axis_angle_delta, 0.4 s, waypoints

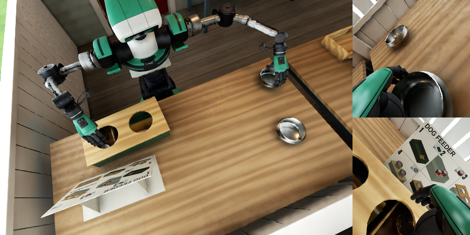R 480 -355 968, 0 0 -100, 96 26 0, 91, tips 15 -6 124, 21 99 125, 4 100 126, -12 100 121, -27 96 106. L 459 655 841, 2 0 -100, -97 23 -2, 96, tips 15 33 110, 21 -116 117, 4 -114 122, -13 -110 120, -29 -107 100. Base. Camera 914 -32 1733, -43 6 -90, 34 93 -10

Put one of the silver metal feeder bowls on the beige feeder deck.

right position: 0.0 0.0 0.0; gripper: 9.1; thumb: 0.0 0.0 0.0; index: 0.0 0.0 0.0; middle: 0.0 0.1 0.0; ring: 0.0 0.0 0.0; little: -0.1 0.3 -0.2
left position: 0.0 0.0 -0.2; rotation: -0.02 1.00 -0.01 0.4; thumb: 0.0 0.3 -0.4; index: 0.0 -1.1 -0.8; middle: 0.0 -1.8 -1.5; ring: 0.0 -2.0 -1.4; little: -0.1 -1.4 -1.2
base: 0.0 0.0 0.0
